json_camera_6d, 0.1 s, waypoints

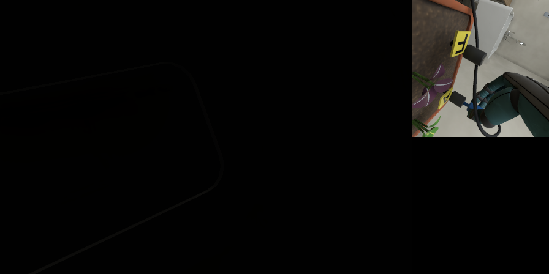R -449 50 835, -48 -18 86, -85 35 -40, 7, tips 13 27 104, 18 47 106, 3 48 105. Base. Camera 1544, 0 -78 -63
{"arm": {"position": [-0.449, 0.050, 0.835], "rotation": [0.226, 0.919, 0.324, -0.847, 0.350, -0.400], "gripper": 0.007, "thumb": [0.013, 0.027, 0.104], "index": [0.018, 0.047, 0.106], "middle": [0.003, 0.048, 0.105]}, "base": [0.000, 0.000, 0.000]}

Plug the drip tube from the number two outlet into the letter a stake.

{"arm": {"position": [-0.449, 0.055, 0.839], "rotation": [0.228, 0.918, 0.323, -0.847, 0.351, -0.399], "gripper": 0.000, "thumb": [0.015, 0.051, 0.094], "index": [0.016, 0.030, 0.098], "middle": [0.004, 0.039, 0.101]}, "base": [0.000, 0.001, 0.000]}
